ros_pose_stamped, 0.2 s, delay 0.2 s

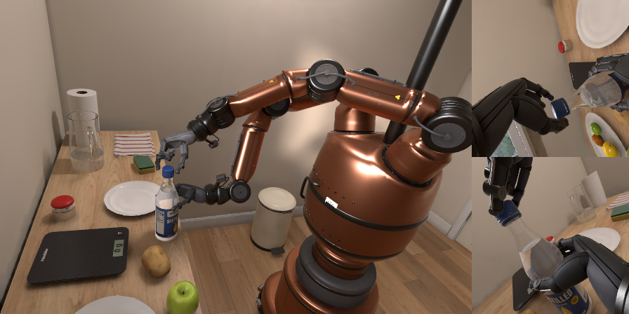R 688 -41 124, 86 50 -13, 50 -86 0, 57, tips 13 5 104, 17 75 105, 3 75 105, -10 75 102. L 688 -46 233, 34 68 -65, -89 45 0, 26, tips 13 -12 104, 13 -65 105, 5 -37 62, -8 -33 55. Camera 789 641 650, -35 -81 -46, -94 32 13
right_pose: {position: {x: 0.6882, y: -0.0408, z: 0.1241}, orientation: {x: -0.727, y: -0.196, z: -0.635, w: 0.172}}
right_gripper: {position: 0.0574}
right_thumb: {thumb_x: 0.0129, thumb_y: 0.0049, thumb_z: 0.1044}
right_index: {index_x: 0.0174, index_y: 0.0747, index_z: 0.1055}
right_middle: {middle_x: 0.0028, middle_y: 0.0751, middle_z: 0.1052}
right_ring: {ring_x: -0.0101, ring_y: 0.0751, ring_z: 0.1021}
left_pose: {position: {x: 0.6885, y: -0.0462, z: 0.2334}, orientation: {x: -0.475, y: 0.774, z: 0.220, w: 0.357}}
left_gripper: {position: 0.0262}
left_thumb: {thumb_x: 0.0130, thumb_y: -0.0124, thumb_z: 0.1041}
left_index: {index_x: 0.0127, index_y: -0.0654, index_z: 0.1052}
left_middle: {middle_x: 0.0053, middle_y: -0.0369, middle_z: 0.0619}
left_ring: {ring_x: -0.0083, ring_y: -0.0335, ring_z: 0.0551}

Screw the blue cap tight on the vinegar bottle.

right_pose: {position: {x: 0.6882, y: -0.0409, z: 0.1239}, orientation: {x: -0.727, y: -0.195, z: -0.635, w: 0.173}}
right_gripper: {position: 0.0425}
right_thumb: {thumb_x: 0.0159, thumb_y: 0.0464, thumb_z: 0.0934}
right_index: {index_x: 0.0173, index_y: 0.0499, index_z: 0.1024}
right_middle: {middle_x: 0.0034, middle_y: 0.0615, middle_z: 0.1031}
right_ring: {ring_x: -0.0096, ring_y: 0.0683, ring_z: 0.1021}
left_pose: {position: {x: 0.6898, y: -0.0464, z: 0.2331}, orientation: {x: -0.474, y: 0.774, z: 0.220, w: 0.358}}
left_gripper: {position: 0.0187}
left_thumb: {thumb_x: 0.0131, thumb_y: -0.0174, thumb_z: 0.1041}
left_index: {index_x: 0.0126, index_y: -0.0604, index_z: 0.1051}
left_middle: {middle_x: 0.0053, middle_y: -0.0369, middle_z: 0.0620}
left_ring: {ring_x: -0.0083, ring_y: -0.0333, ring_z: 0.0547}
